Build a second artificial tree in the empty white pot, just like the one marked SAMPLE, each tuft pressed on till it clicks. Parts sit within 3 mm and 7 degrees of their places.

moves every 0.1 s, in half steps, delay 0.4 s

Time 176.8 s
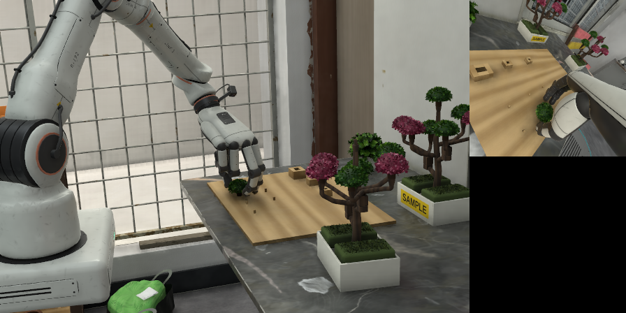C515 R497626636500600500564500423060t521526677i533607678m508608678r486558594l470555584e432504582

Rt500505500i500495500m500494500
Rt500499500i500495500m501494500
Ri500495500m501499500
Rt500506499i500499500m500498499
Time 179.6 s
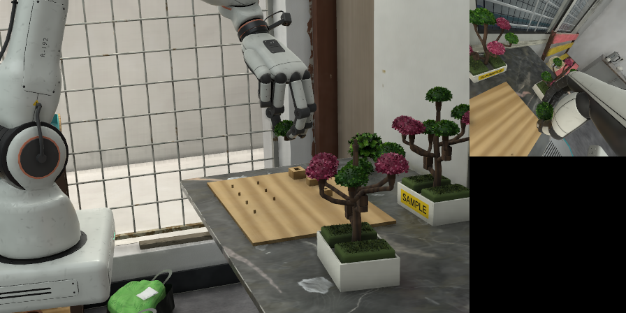C515 R526575580498600503552503415046t521532677i533600678m509599678r485561579l469559572e424486545

R541450412496506497500
R543460408496508497500
R546470405496512497500
R543478404496514497500
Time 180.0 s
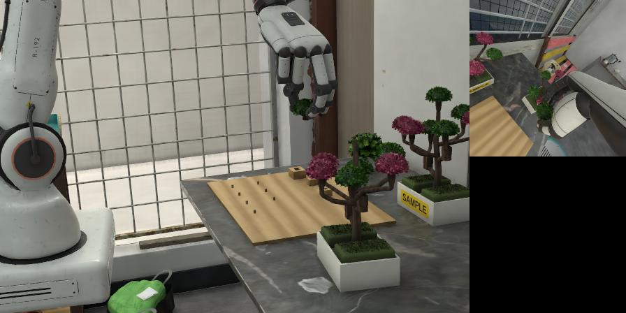C515 R534562563498600502552503415046t521532677i533600678m509599678r485561579l469559572e422485540

R540492410497514499500
R536508419497514499500
R525530445496510497500
R512544468
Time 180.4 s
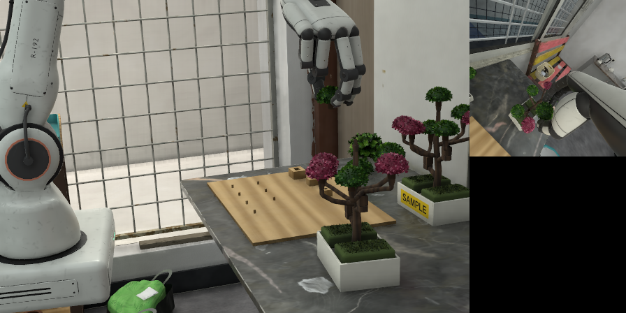C515 R544555542499600501545501411046t521532677i533600678m509599678r485561579l469559572e426485538

R502538487
R498524496
R498510501
R498504501
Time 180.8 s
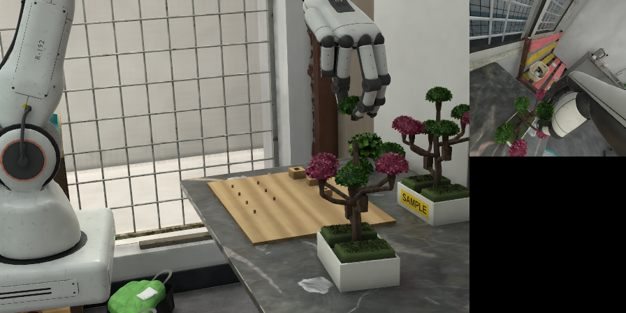C515 R550560529499600500539501408046t521532677i533600678m509599678r485561579l469559572e432487537

R497502499
R497500499
hold
hold
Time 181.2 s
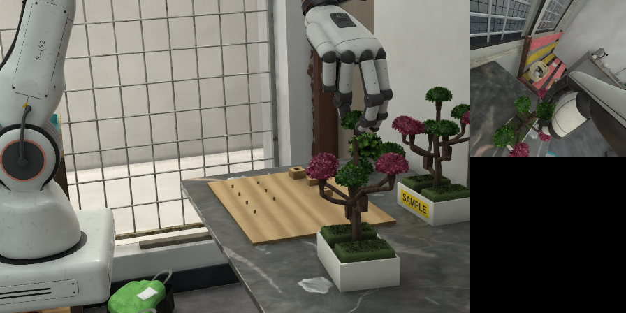C515 R550564529500600500539500408046t521532677i533600678m509599678r485561579l469559572e432487537

hold
hold
R497498499
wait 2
R496500500504500498500
R495504498505500497500
R495502498
hold
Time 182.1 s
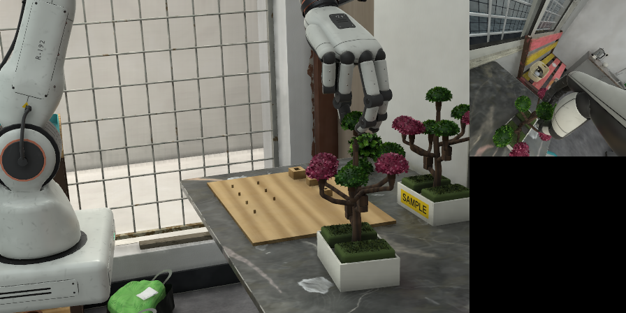C515 R550564529500600499539500408046t521532677i533600678m509599678r485561579l469559572e432487537

R497500499
R498506496
R498510496
R499508498
